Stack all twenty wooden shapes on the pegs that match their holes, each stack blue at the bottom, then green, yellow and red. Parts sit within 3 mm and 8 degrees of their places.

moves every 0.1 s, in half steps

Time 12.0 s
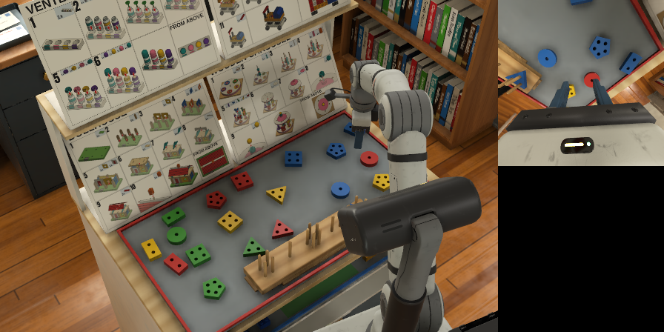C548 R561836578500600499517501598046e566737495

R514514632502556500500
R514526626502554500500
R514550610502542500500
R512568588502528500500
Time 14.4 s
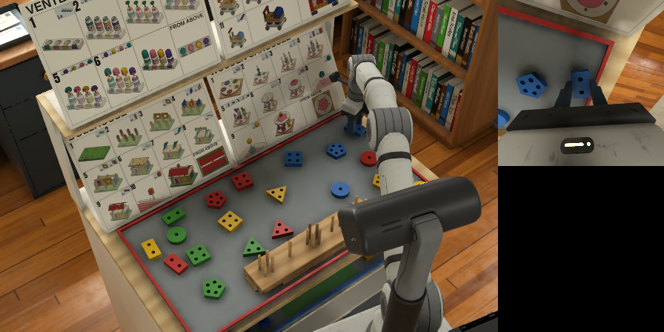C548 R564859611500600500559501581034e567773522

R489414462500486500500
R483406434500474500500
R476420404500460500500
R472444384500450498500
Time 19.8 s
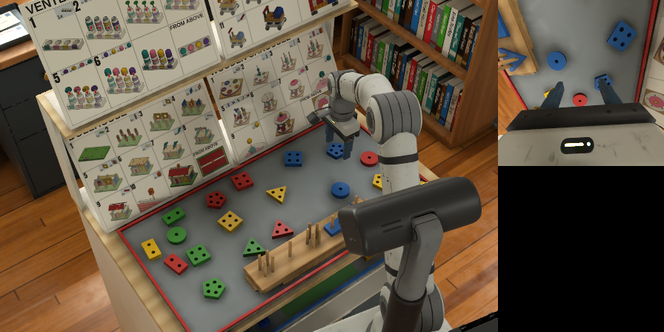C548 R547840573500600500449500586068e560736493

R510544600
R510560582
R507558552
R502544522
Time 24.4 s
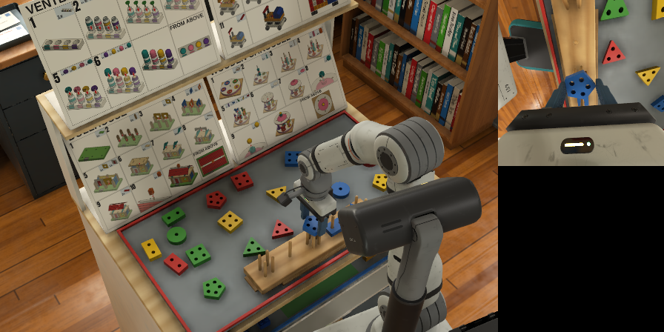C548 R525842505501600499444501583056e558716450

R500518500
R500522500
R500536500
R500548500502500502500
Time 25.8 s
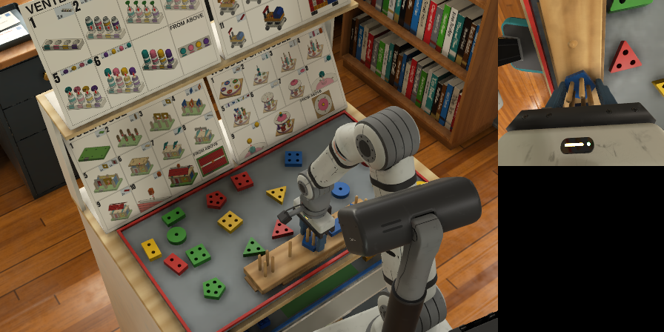C548 R525858505500600500444500583056e550721463

R500496500
R500496500
R502492500
R502486500
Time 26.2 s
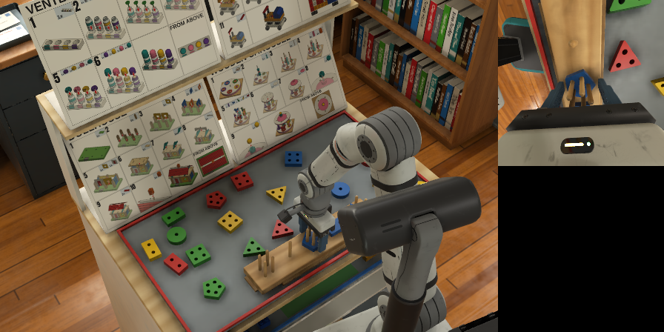C548 R525857505500600500444500583066e551720462

R500466500
R500444502
R504428508
R510426520
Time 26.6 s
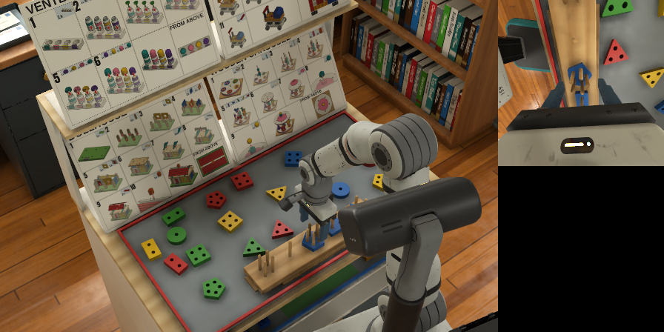C548 R525844507500600500444500583066e556717454

R527448554
R544478585
R552496607
R556502613
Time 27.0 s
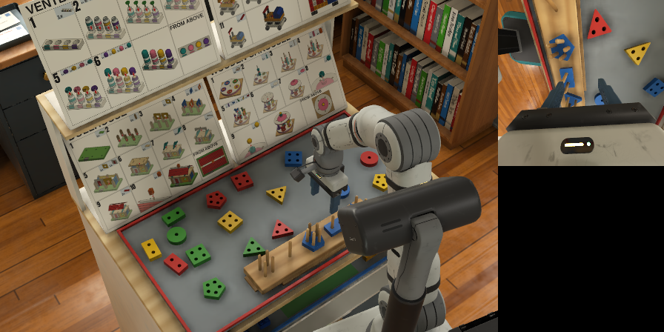C548 R534839525500600499444500583066e559718458

R560510615
R560524613
R552546599
R541562579
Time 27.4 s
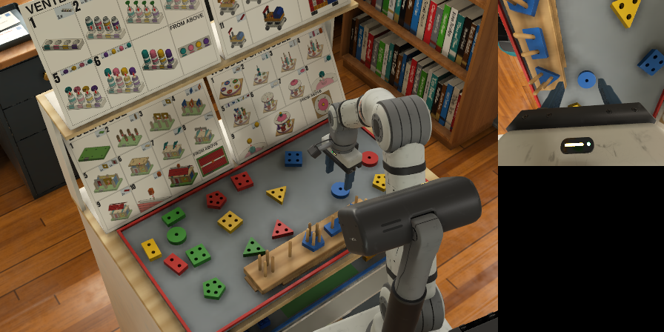C548 R546846547500600499444501583066e560725476

R525558548
R508546520
R502524502
R500508500
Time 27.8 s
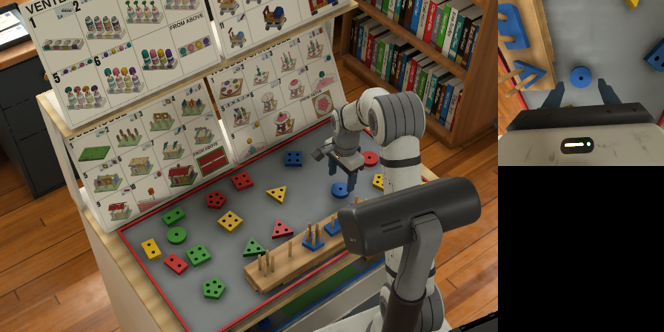C548 R548854552500600500444500583066e560731486

hold
hold
R500528500
R500552498
R500550500
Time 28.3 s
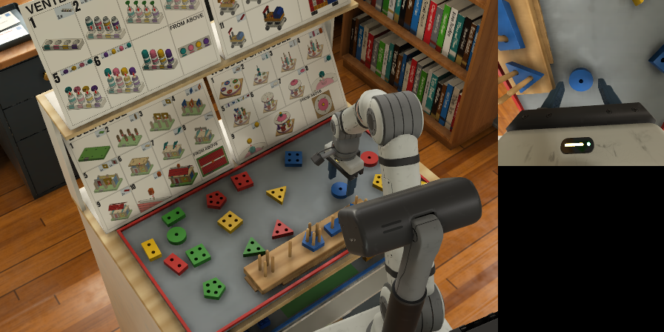C548 R548859552500600500444500583066e559733489

R500530500500500500482
R500514500
R500506500
hold
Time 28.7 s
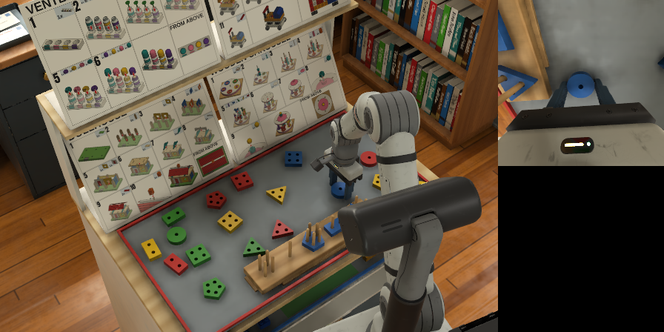C548 R548863552500600500444500583051e559735491

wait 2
R500500500500500500496
R500496500
R500486498
R496462496
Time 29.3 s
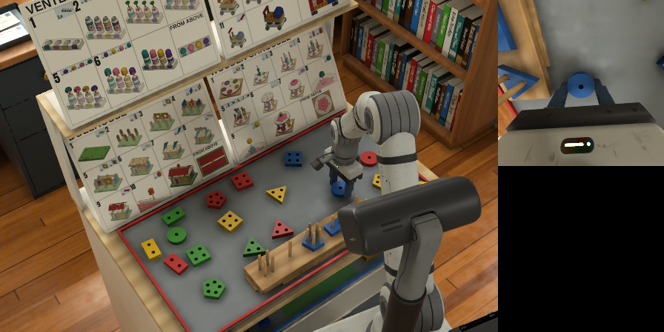C548 R548861552500600499444501583050e559734491

R492436488
R477414466
R463406443
R447422419
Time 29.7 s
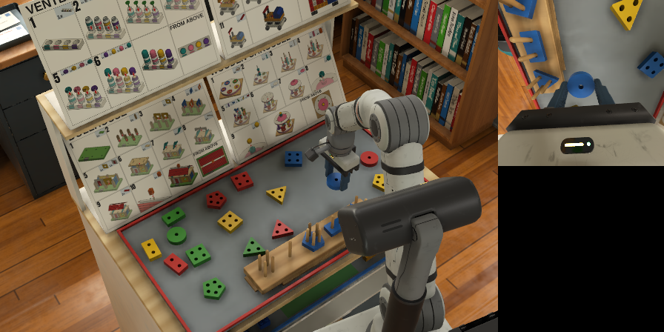C548 R542844543500600500444500583050e559725477

R434446403
R426470393
R424486389
R424498389
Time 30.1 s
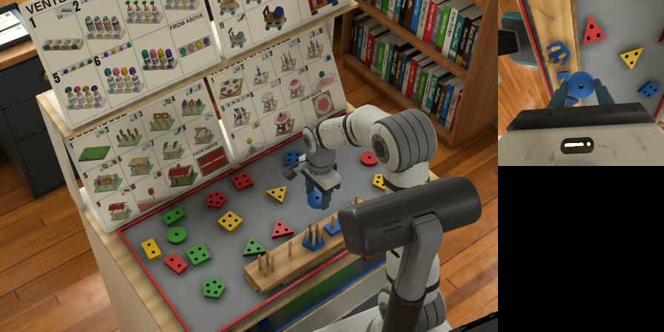C548 R527838520501600500444500583050e557718459

R424502389
R426506393
R434510401
R453514427
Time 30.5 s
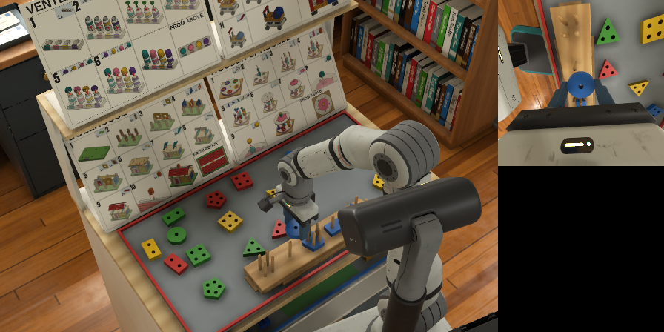C548 R512839498501600500444500583050e555716448

R471516457
R486510482
R494504494
hold
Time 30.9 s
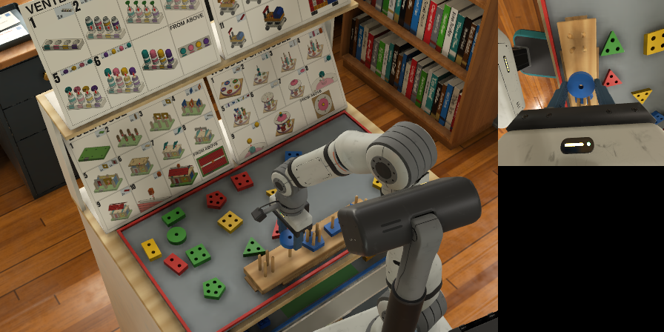C548 R510841494500600500444500583050e554716447

hold
R502508500
R502514500
R502518502
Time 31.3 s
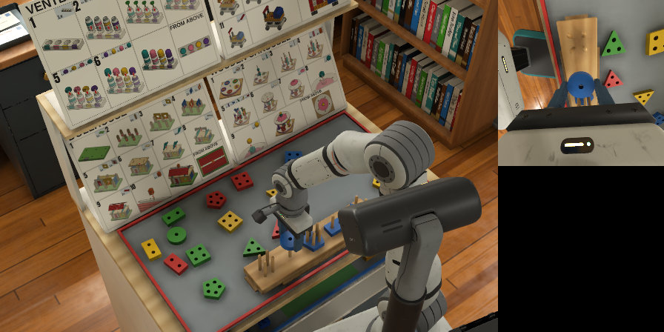C548 R510843494500600500444500583050e553716448

R500522500
R500534500
R500546500
R502550500
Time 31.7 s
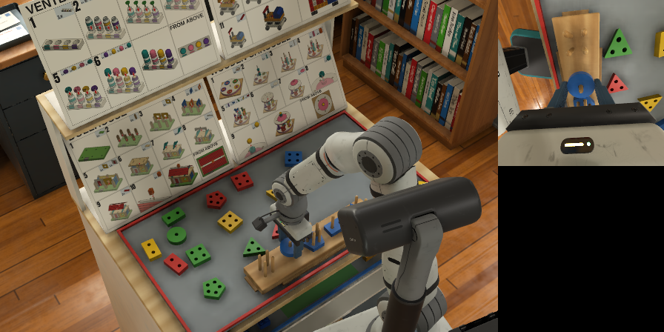C548 R510851495500600500444501583050e549718452

R502548500
R502534500
R500522500
hold
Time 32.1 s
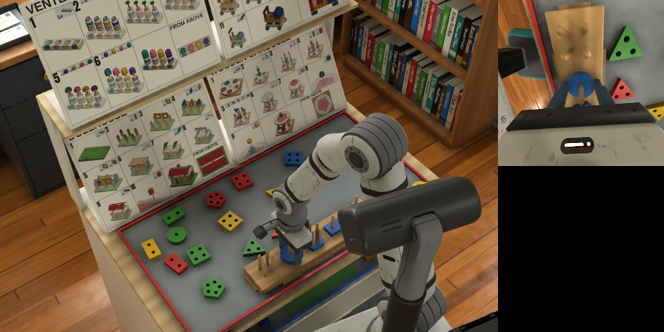C548 R510858494500600500444500583050e544721458

hold
hold
R500498500500498500514
R500498500500498500512
hold
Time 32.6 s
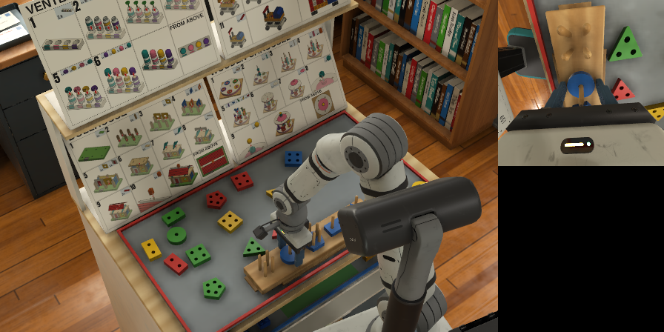C548 R510858494500600500443500582062e544721458

R500496500
R500492502
R500486502
R500468506
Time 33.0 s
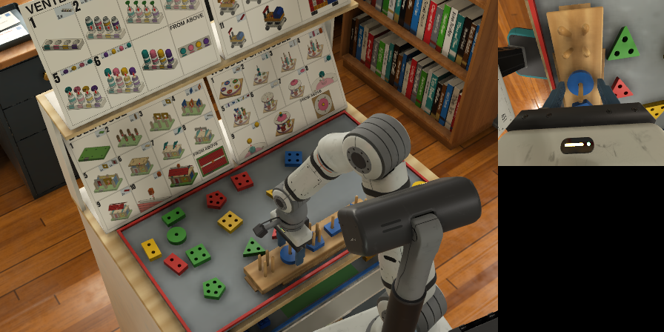C548 R510855495500600500443500582062e545720457

R500450518
R505438548500502500500
R507436580500506500500
R510448606500514500500
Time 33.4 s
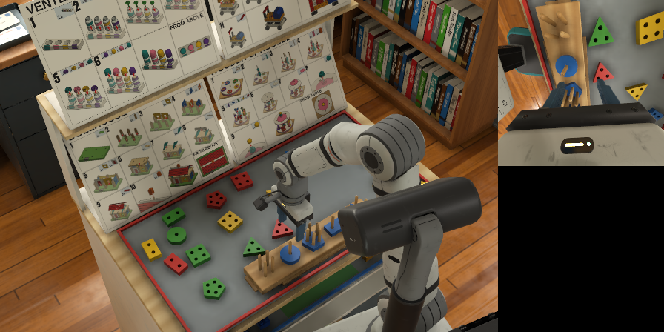C548 R511842507500600500446500584062e551718454

R512466618500522500500
R512484624500528500500
R510494626502532498500
R510500626502532498500
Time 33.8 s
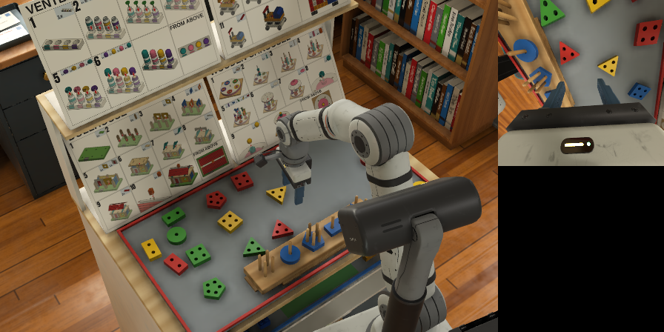C548 R513839534500600500465500594062e549723467

R510500626502532500500
R510502626502534500500
R510504624502534500500
R508514624500532500500
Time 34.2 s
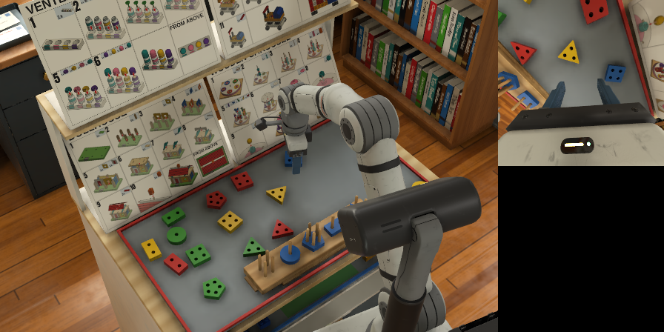C548 R515839561500600500488500599062e546733484

R508526622500530500500
R510546608502526500500
R510558586502518500500
R503554552502508500500
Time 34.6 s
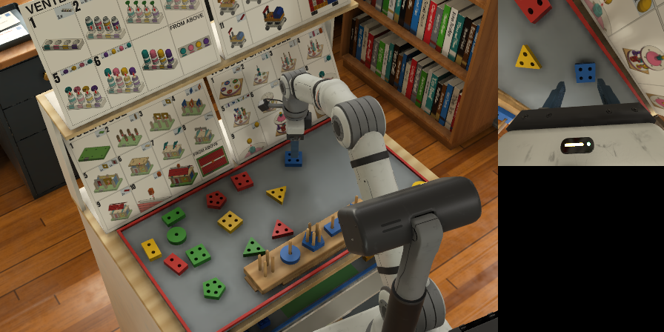C548 R517849582500600499505501600062e545748502

R498542522
R498522504
hold
hold
hold
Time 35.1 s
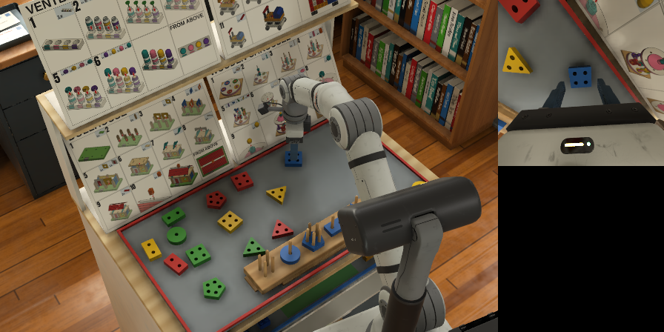C548 R517853583500600500505500600062e544752505

hold
hold
R500526498
R500552498
R498552500
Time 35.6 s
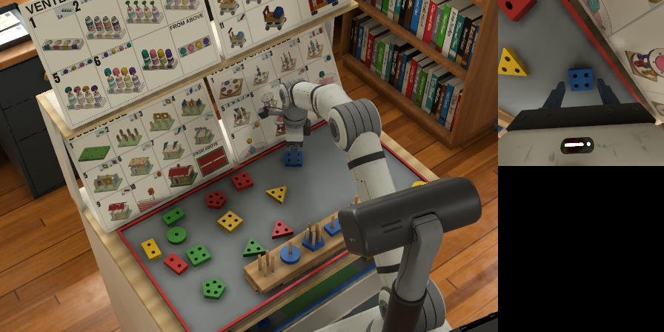C548 R517859583500600500505500600062e543754507

R498532500500502500484
R500514500
R502506500
R500502500
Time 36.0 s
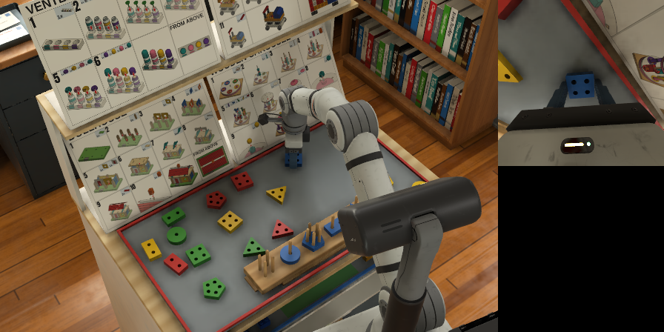C548 R516863583500600500505500600050e543757508

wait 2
R500500500500500500496
R500496500
R500488498
R500468496
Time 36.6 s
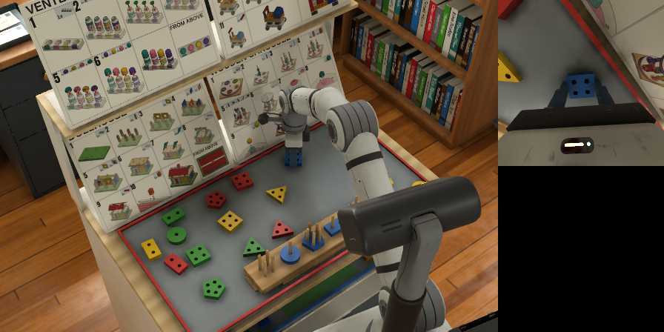C548 R516862583500600500505500600050e543756508

R498448490500498500500
R491424470500494500500
R487410446500490500500
R483418420500484500500
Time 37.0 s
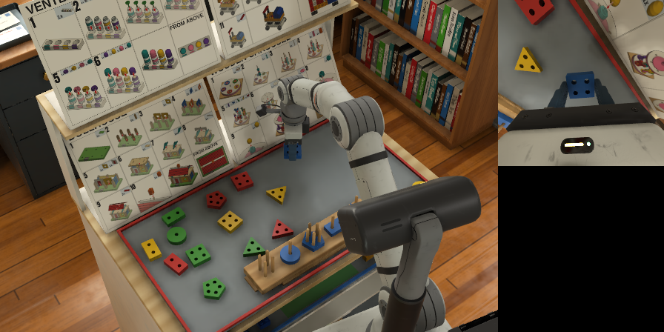C548 R515848577500600500501500600050e544746499

R478438400500478500500
R474462386498474500500
R472476378498474500500
R472490376498474500500
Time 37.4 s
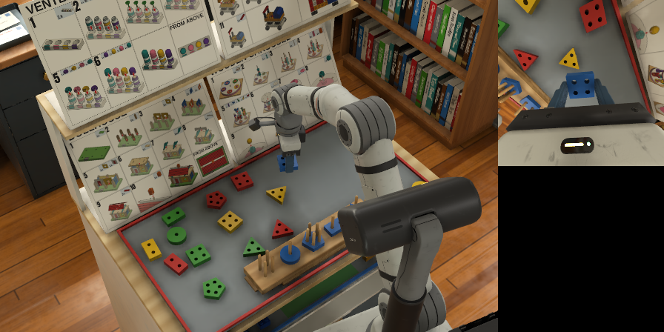C548 R510838554500600500484500599050e545731482

R470496377498474500500
R470500377498474500500
R472500376498472500500
R472500378500472500500
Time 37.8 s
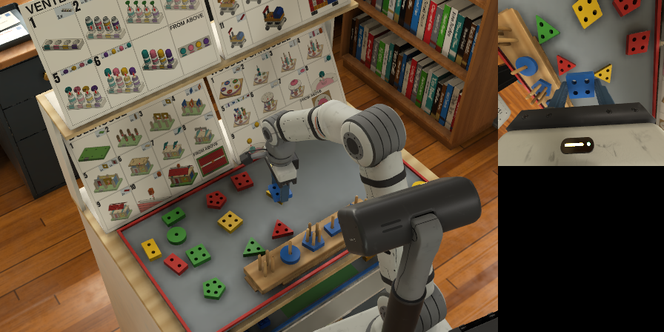C548 R504838527500600500465500594050e546723466

R472500378500474500500
R472502378498476500500
R472506378498476500500
R472508386498482500500
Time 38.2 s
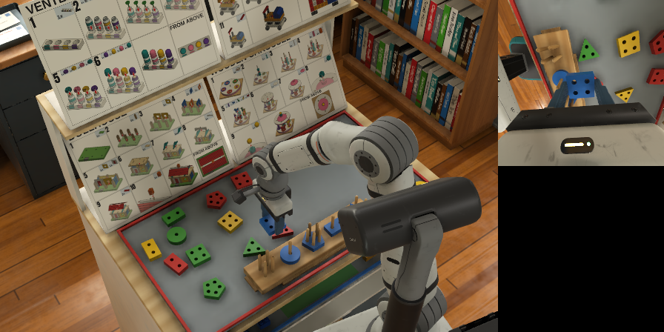C548 R498838501500600501448500585050e548718452

R474510398498488500500
R483512426
R489512456
R496508480
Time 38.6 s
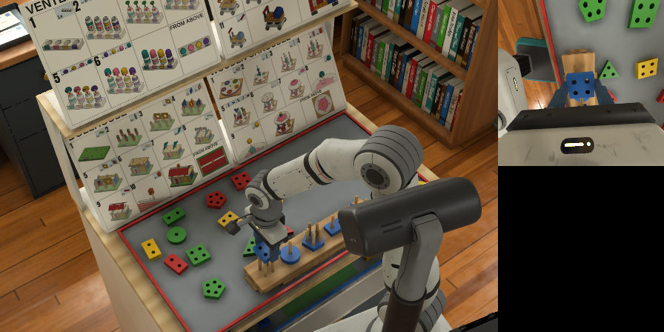C548 R495841485500600500443500582050e548717446

R498504494
hold
hold
R500506500
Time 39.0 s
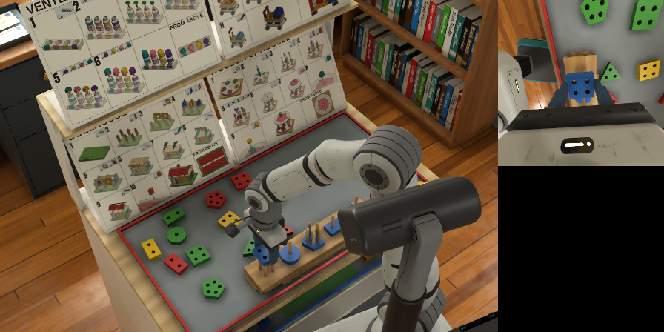C548 R494841484500600500444500583050e548717446

R500514498
R500518498
R498522500
R500536500
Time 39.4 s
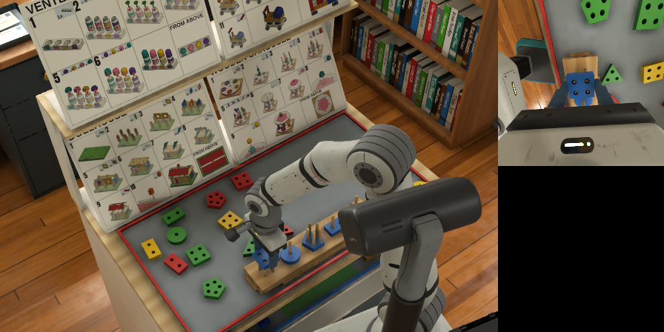C548 R494846484500600500444500583050e546718447

R500548500
R500550500
R502544500
R502532500
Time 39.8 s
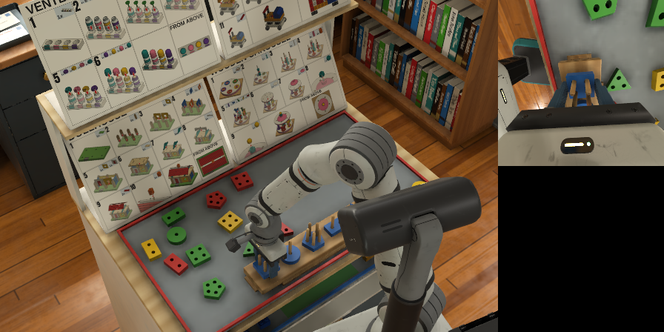C548 R494856484500600500444500583050e539721452

R500520500
R500508500
hold
hold
R500500500500500500515
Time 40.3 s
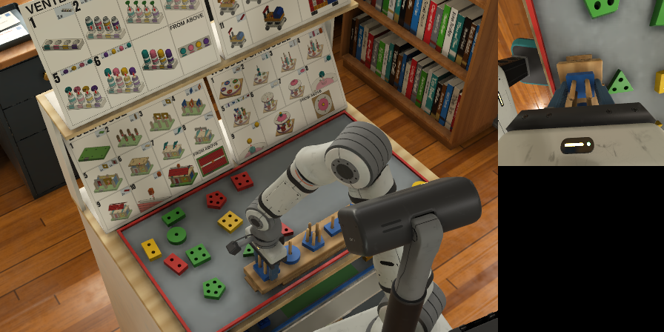C548 R494858484500600500444500583050e537722454

R500498500500500500512
hold
R500496500
R500492500
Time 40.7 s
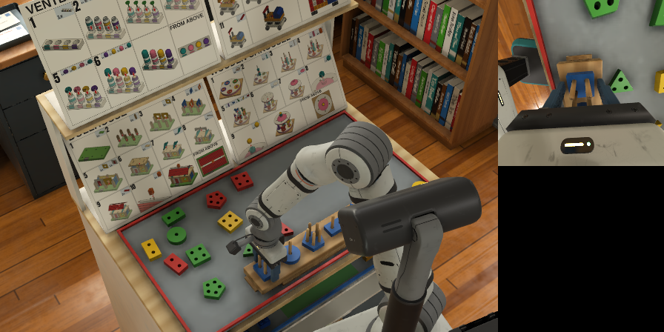C548 R494857484500600500444500583062e537722454

R500484500
R500462498
R498440500
R488420502
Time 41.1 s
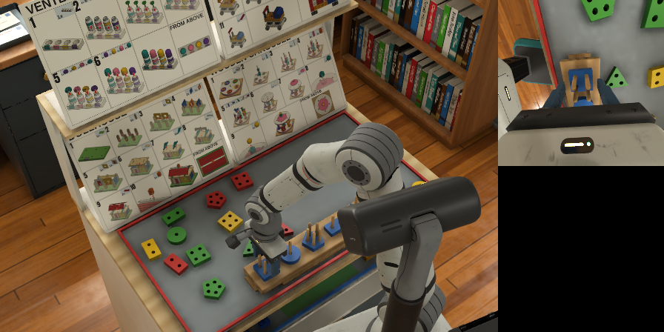C548 R494850484500600500444500583062e542719450

R472416509500502500500
R440440521500504500500
R413470534500504500500
R395494538500504500500
